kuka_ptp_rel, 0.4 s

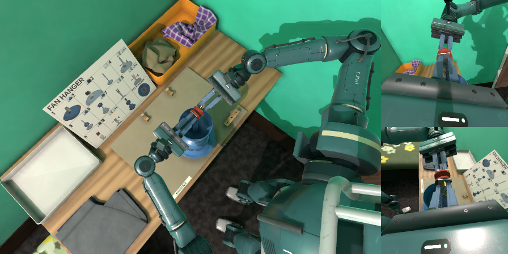R joints 96 97 -104 125 127 -35 -74, 407 -266 369, 50 71 -50, 86 -37 34, 12. L joints 45 -11 -37 63 105 -74 -96, 428 -215 369, -38 -92 -1, -86 36 -37, 9. Torso joints 506. Base. Camera 347 18 1059, 10 -28 -95, -94 -34 0

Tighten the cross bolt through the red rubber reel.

R: GRIP(0.0)
L: PTP_REL {A1 -1.12, A2 -1.31, A3 2.58, A4 0.46, A5 -3.28, A6 -1.51, A7 -36.97}
L: GRIP(0.0)
